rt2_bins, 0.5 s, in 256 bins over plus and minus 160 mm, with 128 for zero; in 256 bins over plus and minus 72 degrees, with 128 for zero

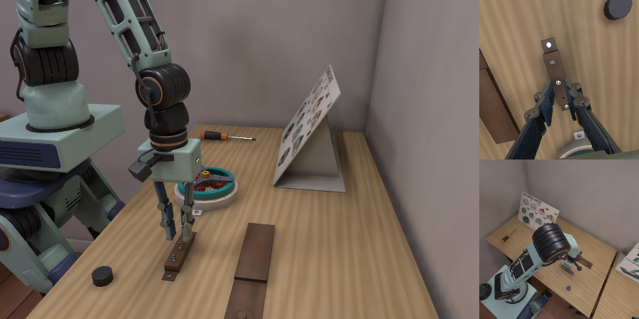R 375 -174 61, 0 1 -100, -100 -1 0, 20. Base. Camera 600 -701 466, -17 89 -42, 98 19 -1

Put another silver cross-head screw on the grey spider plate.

0 128 126 127 128 128 128 218 128 128 128
